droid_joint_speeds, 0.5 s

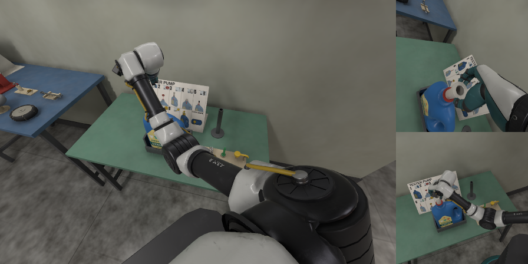R joints 51 -4 79 -8 -93 7, 644 -218 392, 0 0 -100, 99 -13 0, 40, tips 15 18 124, 24 74 125, 6 73 125, -10 42 56, -22 42 51. Torso joints 405. Base. Head -36 49. Camera 60 -49 804, 52 -39 -76, -59 -81 1

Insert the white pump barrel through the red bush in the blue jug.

[-0.17, 0.00, -0.05, 0.00, 0.21, 0.02, 0.74, 0.000, 0.000, 0.000, 0.000, 0.000, 0.000, 0.000, 0.000, 0.000, 0.000, 0.000, 0.000, 0.000, 0.000, 0.000, 0.000, 0.000, 0.000, 0.000, 0.00, 0.00]
